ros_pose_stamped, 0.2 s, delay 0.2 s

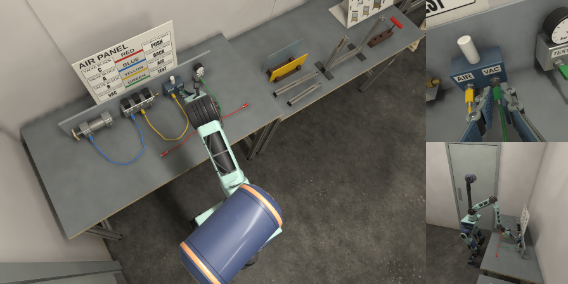R 678 -108 71, 79 3 -61, 3 -100 -1, 14. Base. Camera -42 223 1376, 30 -23 -93, -52 -85 4
pose: {position: {x: 0.6783, y: -0.1081, z: 0.0709}, orientation: {x: -0.897, y: -0.010, z: -0.442, w: 0.010}}
gripper: {position: 0.0144}
base: {forward: 0.0000, left: 0.0000, turn_left: 0.000}

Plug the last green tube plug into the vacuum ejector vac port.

pose: {position: {x: 0.6959, y: -0.1074, z: 0.0721}, orientation: {x: -0.896, y: -0.011, z: -0.443, w: 0.010}}
gripper: {position: 0.0000}
